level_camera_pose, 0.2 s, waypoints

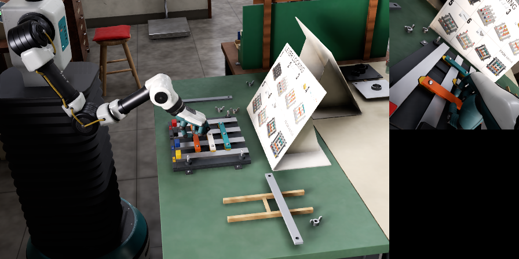R -41 854 1379, 0 100 -2, 99 0 12, 6, tips 18 32 106, 18 61 108, 7 45 63, -10 43 56, -22 42 51. Base. Camera 877, -3 51 86, 100 5 0
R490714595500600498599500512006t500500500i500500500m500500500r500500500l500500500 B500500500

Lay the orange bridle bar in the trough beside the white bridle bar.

R490714595500600498599501512007t500497500i500502500
